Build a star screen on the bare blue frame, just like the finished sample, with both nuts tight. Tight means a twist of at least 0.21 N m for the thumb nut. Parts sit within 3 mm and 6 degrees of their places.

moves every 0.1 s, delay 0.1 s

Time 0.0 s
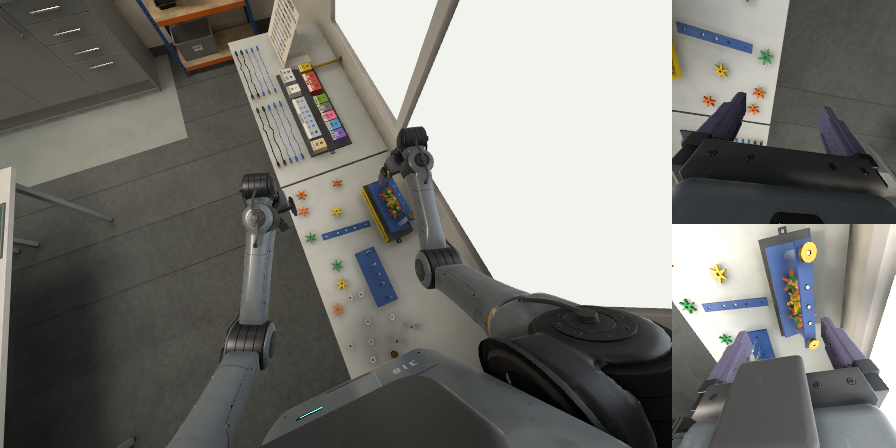C572 R554691354502600499593499537094e563645264 L452681312500600500407500464094e450643223 E478572

hold
B499503497
B497512487
B494525475
B492537463
B490546454
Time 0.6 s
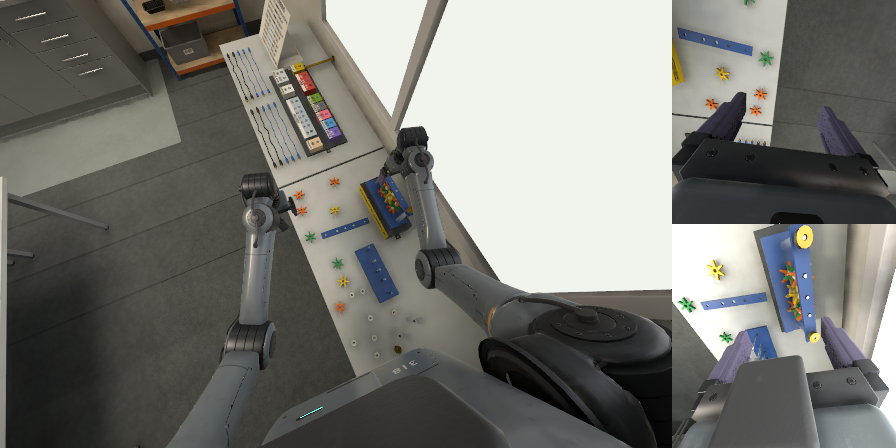C572 R557689357502600499593499537094e567643269 L456679315500600500407500464094e455641226 E478572

B489553446
B488559440
B488562437
B488562437
B488559440
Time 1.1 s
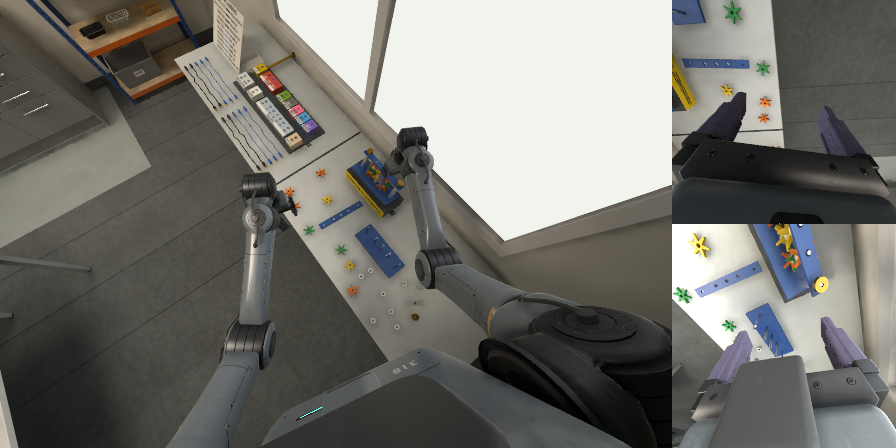C572 R554689354501600499593499536094e563643267 L452679313499600500406499465094e451641225 E478572

B489554445
B490547452
B492537462
B494526473
B496514485
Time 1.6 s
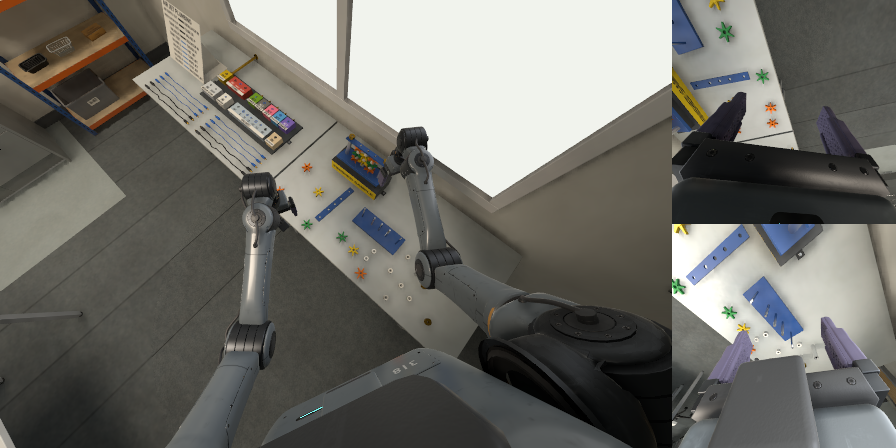C572 R554686357501600499593499537094e564640269 L452676315499600500407499464094e452638227 E478572

B499504494
B500499493
B500499485
B500500475
B500501466
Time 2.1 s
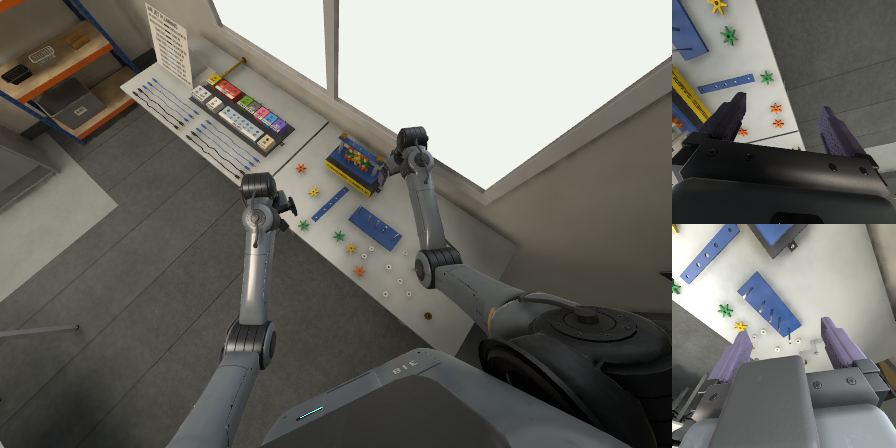C571 R555687360502600499593499538094e564641271 L454677317500600500407500463094e452640228 E478572

B500501458
B500500450
B500500444
B500500438
B500500433
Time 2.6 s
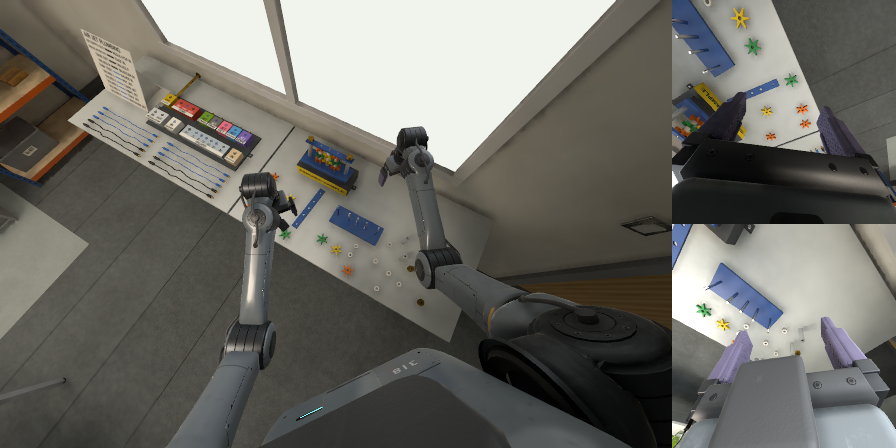C572 R561688356501600499594499533094e566642266 L458678318500600500405500468094e453640229 E478572

B500500428
B500500424
B500500422
B500500420
B500500420
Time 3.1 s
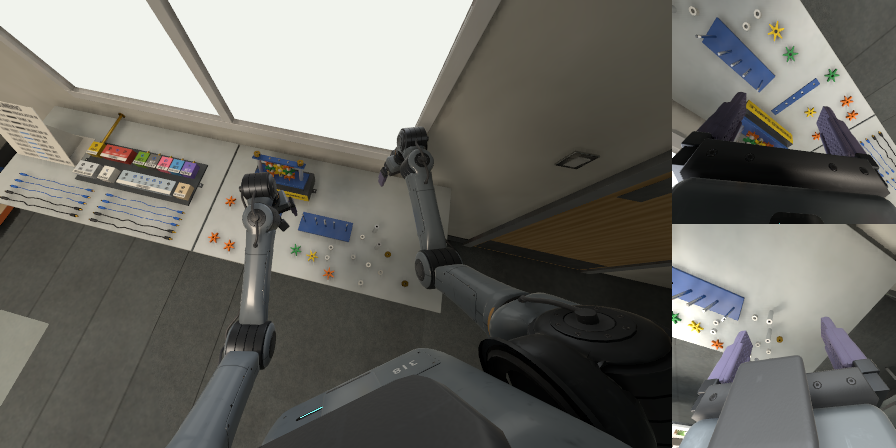C572 R559688357501600499594499535094e564642268 L456678317500600500406499466094e452640226 E478572

B500500420
B500500421
B500500423
B500500427
B500500432
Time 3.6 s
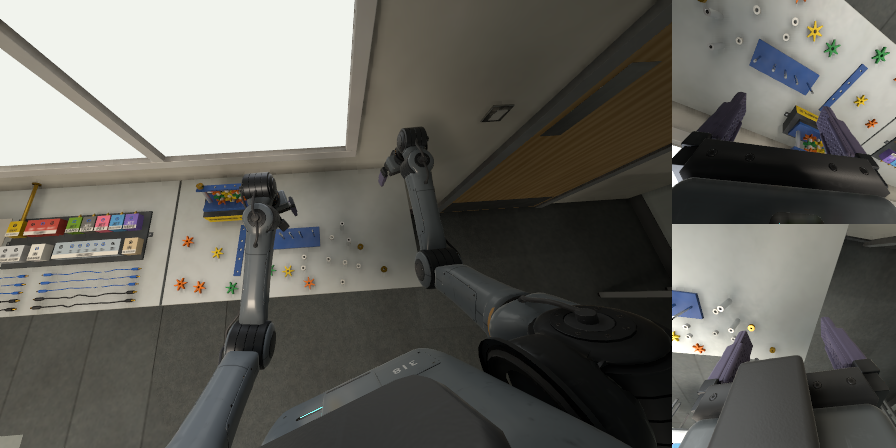C572 R558691353501600499593499535094e563645264 L455681313499600500406499466094e451643222 E478572

B500500437
B500500443
B500500449
B500500456
B500500464
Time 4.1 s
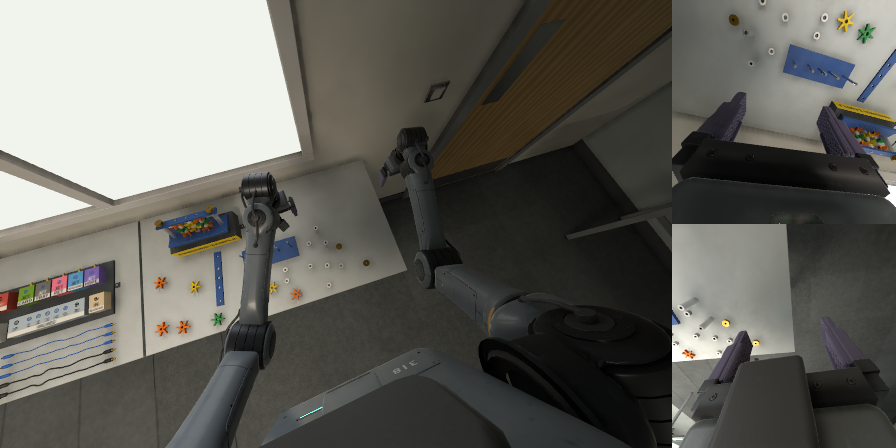C572 R560689351501600499593499537094e567643262 L458678309500600500407499464094e456641219 E478572

B500500473
B500500482
B500500490
hold
hold
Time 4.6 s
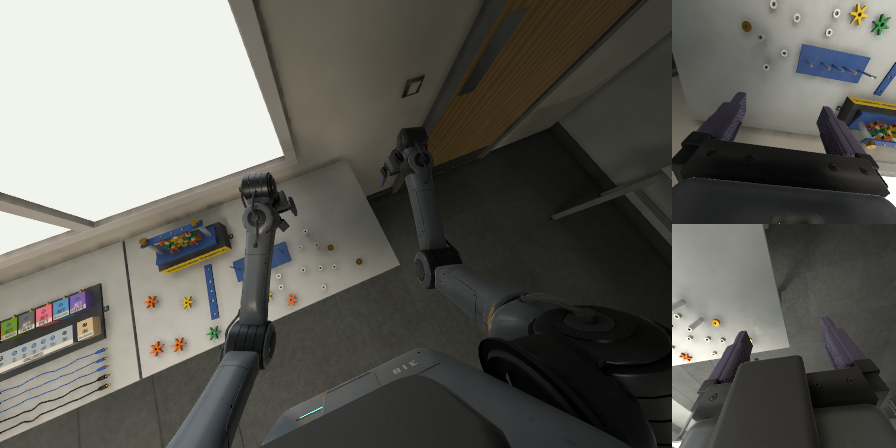C572 R556693357501600499593499538094e565647267 L454683314500600500407500463094e453645225 E478572

hold
hold
hold
E508507
E530505
E563502
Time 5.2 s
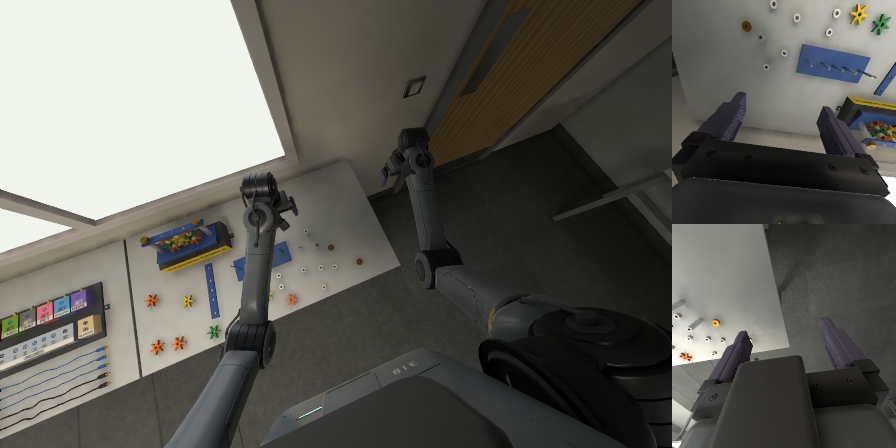C572 R556693356502600499593499537094e566647266 L455683314500600500407500464094e453645225 E479572

E596498
E619494
E628491
E622490
E600491
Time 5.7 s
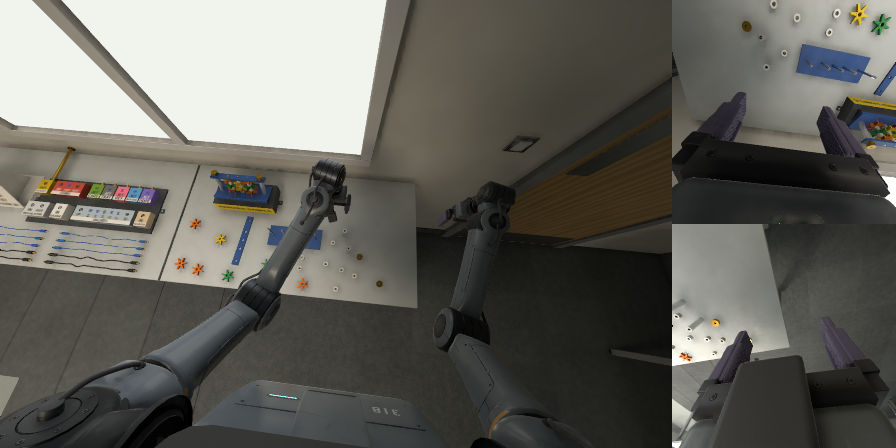C571 R607692316501600499600499490094e573646232 L497682326500600500401500511094e455644248 E511570

E566494
hold
hold
hold
hold
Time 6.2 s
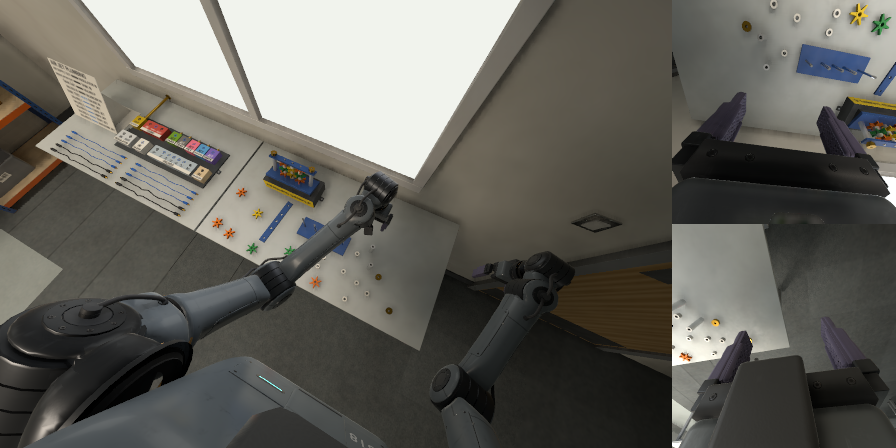C569 R627691270500600498589499454094e565645204 L528681319500600500411500547094e460643261 E527569

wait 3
L501500500
L506498502503502500500
L514495504506504499500
L523492506509507498500
L532490506513510497500
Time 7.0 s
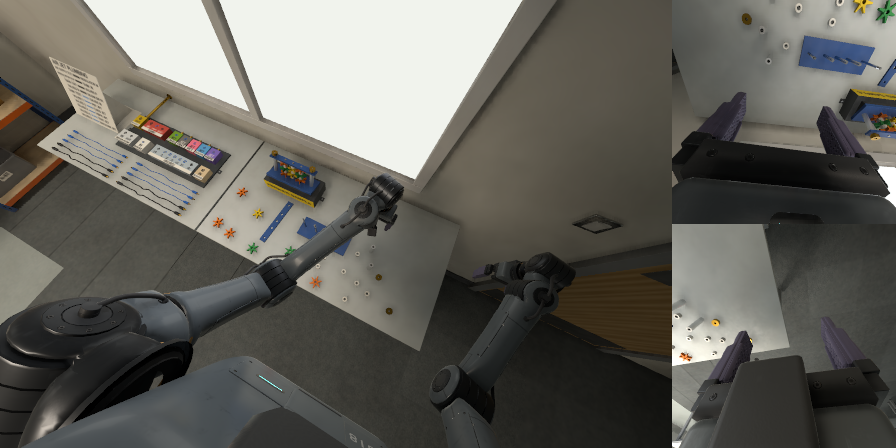C569 R627691269500600498589499454094e565645203 L533680320501600506414497551094e461643263 E528569

L540487505516513496500
L547485502517515494500
L554484497518518493500
L558485489519522492500e508488517
L560488481518525492500e507486520
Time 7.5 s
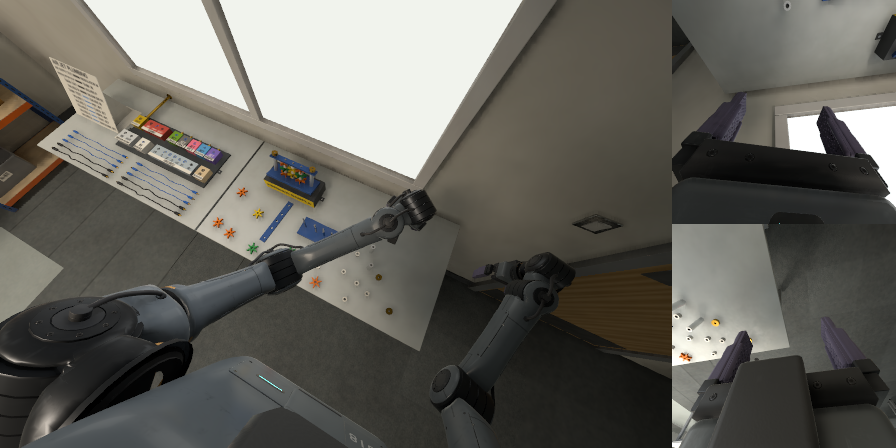C569 R627691269501600498589499454094e565645203 L559672320516592535431485571094e465638269 E528569

L558493472515527492500e508484520
L554499463513530493500e509482520
L545507459510533495500e508479522
L533516458507534498500e509476523
L518524462504534503500e509472524
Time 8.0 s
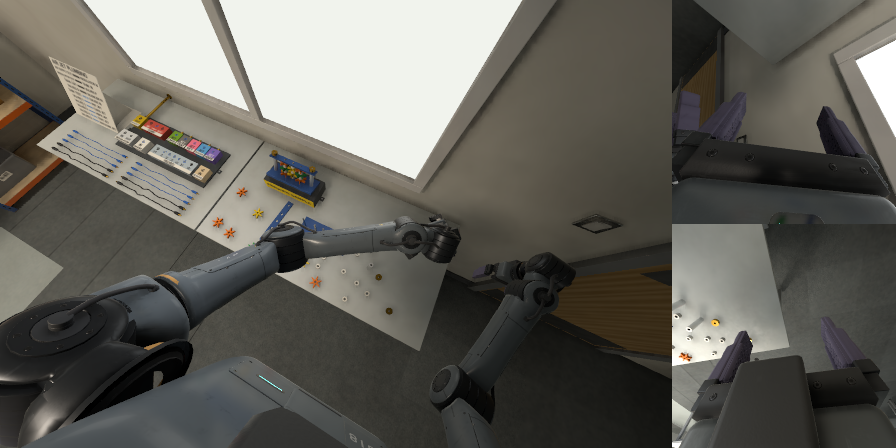C569 R627691269501600498589499454094e565645203 L587671302548578539475470592094e470628281 E528569

L502530470501533507500e509469524
L486532483499530511500e508468523
L471531496498525515500e508466522
L460527508496519518500e508466520
L453521519496514520500e507467517
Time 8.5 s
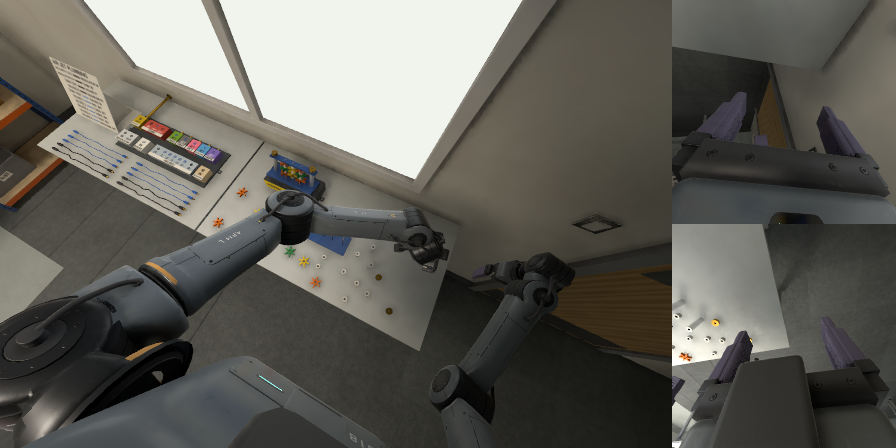C569 R627692269500600498589499454094e565645203 L581688292547587513531470590094e475612293 E528569

L449515527496509521500e506469513
L449507530496505520500e505470511
L451500530496501518500e504472510
L456496529497499516500e503477507
L463493526498498514500e503481504
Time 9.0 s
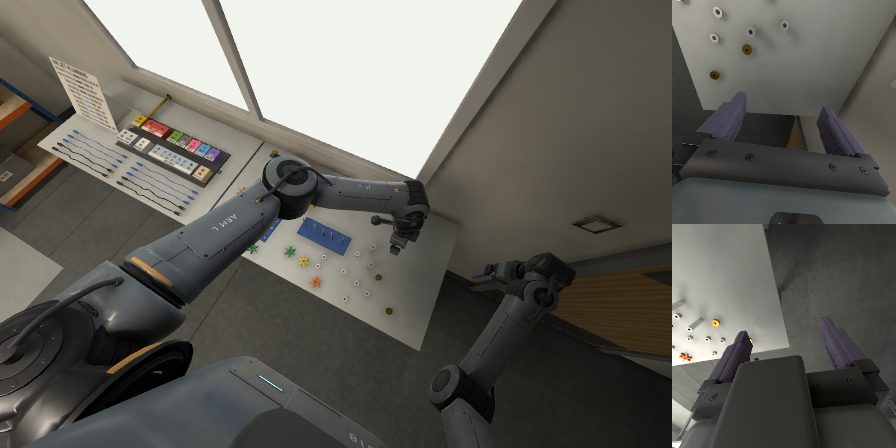C569 R627691269500600498589499454094e565645203 L555693307515599502548491587094e477595301 E528569

L471493520498497511500e503483503
L480494514499497507500
L488496508500499504500
L495498502500500502500
hold
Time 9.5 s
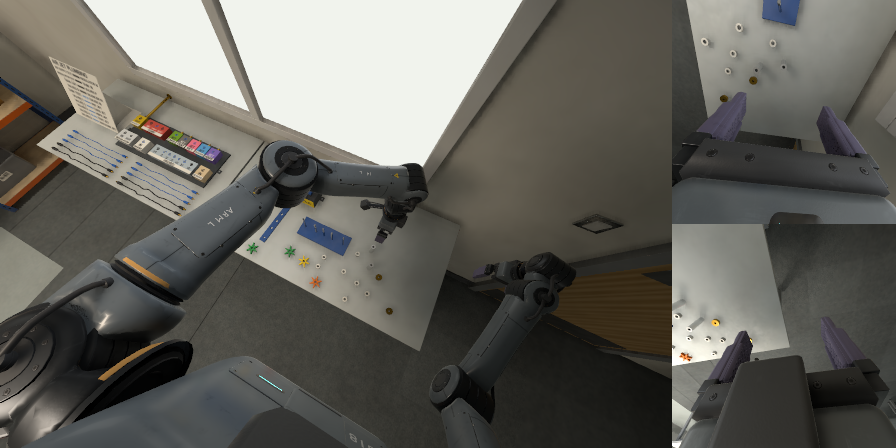C569 R627691269500600498589499454094e565645203 L543689315501600500546499589094e478588303 E528569

hold
hold
R500501500 L500501500
R500505500e500503500 L500505500e501504499
R500510500e500509500 L500510500e501509499
R500514500e500515500 L500515500e500515500
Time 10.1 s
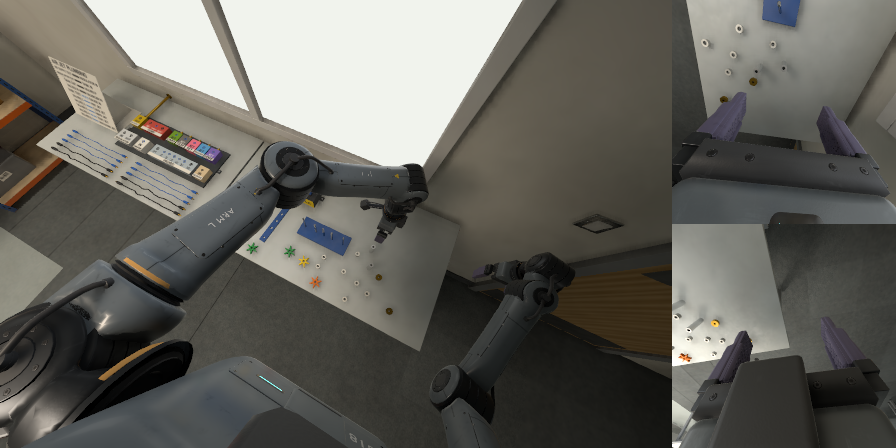C569 R627692269500600498589499454094e565645203 L543691315500600500546500589094e478588303 E528569

R500518500e500519500 L500518500e500519500
R500522500e500521500 L500522500e501522499
R500527500e499521499 L500527500e502524498
R500524500e499521500 L500524500e501523499
R500521500e500521500 L500521500e500521500
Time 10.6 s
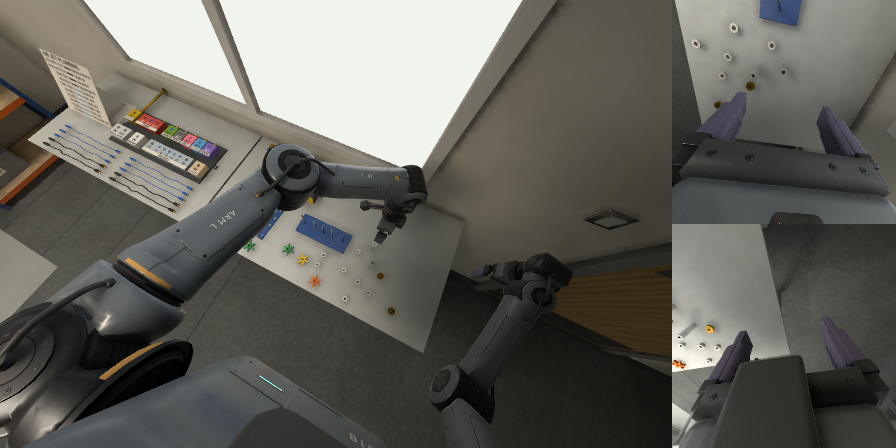C569 R628693272500600498589499454094e566644206 L544691317500600500545500589094e479587305 E528569

R500520500e500521500 L500521500e500521500
R500520500e500521500 L500520499e500520500
R500520500e500521500 L501519499e500520500
R500520501e500521500 L500520501e500521500
R500521500e500521500 L500522501e500521500
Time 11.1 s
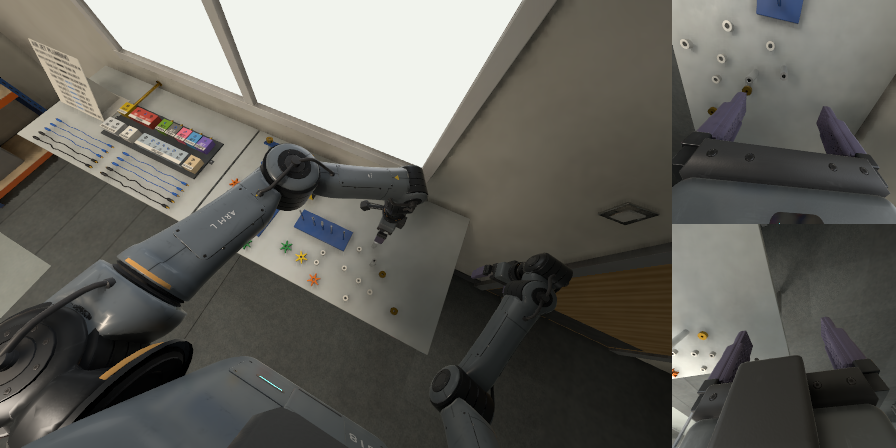C568 R626691274500600498589499454094e563642208 L542689320500600500546500589094e478585308 E528569

R500522499e500521500 L500522500e500521500
R500520500e500521500 L500520499e500520500
R500520500e500520500 L500520500e500520500
R500520500e500520500 L500520501e500521500
R500521500e500520500 L500520500e500521500
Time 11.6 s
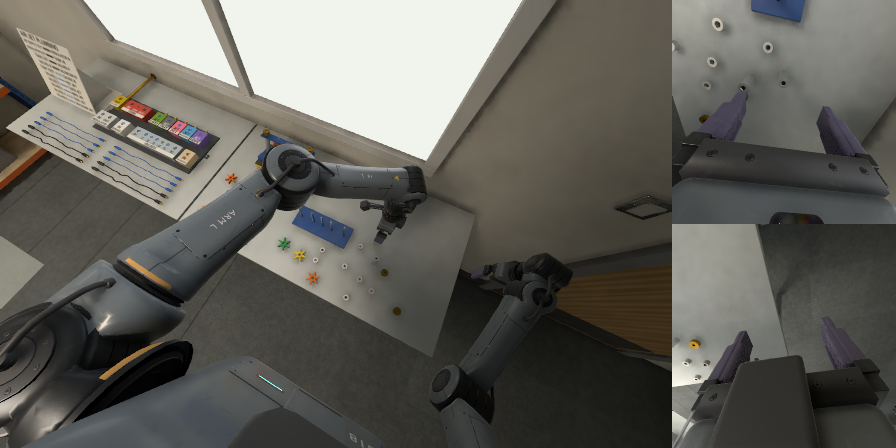C569 R628693272500600498589499454094e566644206 L545691318500600500546500589094e480587305 E528569

R500520500e500520500 L500520500e500520500
R500519500e500520500 L500519500e500519500
R500519500e500520500 L500519500e500519500
R500519500e500520500 L500519500e500519500
R500520500e500520500 L500520500e500520500
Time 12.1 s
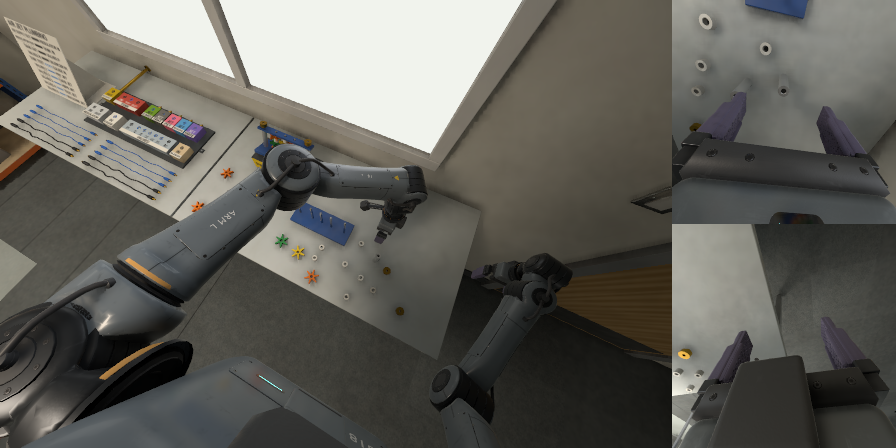C569 R628693270500600498589499454094e566644204 L544691316500600500546500589094e480587303 E528569

R500519500e500520500 L500519500e500520500
R500517500e500520500 L500517500e499519501
R500513500e500520500 L500514500e498516502
R500509500e500514500 L500509500e499511502
L500504500
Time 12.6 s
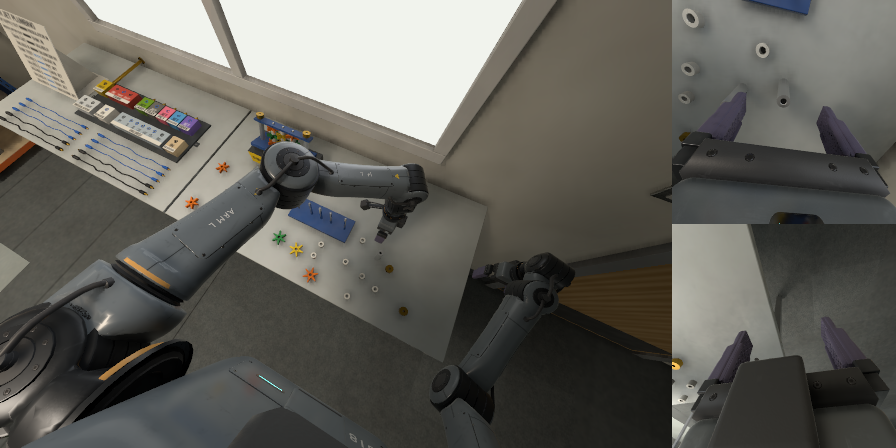C569 R630689275501600498589499454094e567642209 L546687321500600500546500589094e481585309 E528569

hold
hold
hold
hold
R500501500 L500493500500500500460
L500487500500500500460
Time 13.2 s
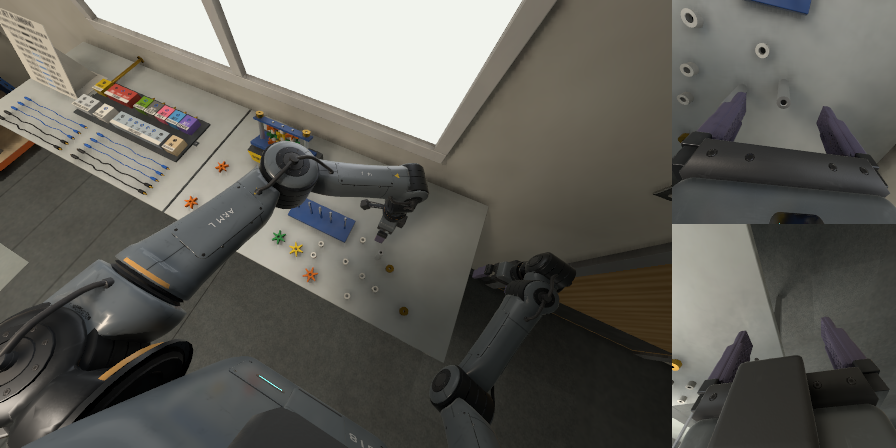C569 R630688275500600498589499454094e567642210 L546686321500600500546500589094e481585309 E528569

L500493501500500500460
L500504500
L500511499
L500512500
L500507501
